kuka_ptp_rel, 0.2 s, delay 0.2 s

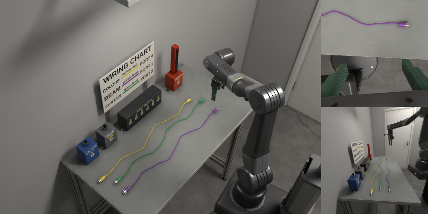R joints 30 16 81 0 83 -31, 395 -267 282, 0 0 -100, 1 -100 0, 89. Torso joints 455. Camera -45 949 1571, 36 -56 -74, -84 -55 1

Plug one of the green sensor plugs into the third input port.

PTP_REL {A1 -6.80, A2 -1.06, A3 3.37, A4 0.29, A5 -3.63, A6 0.32}
GRIP(35.8)
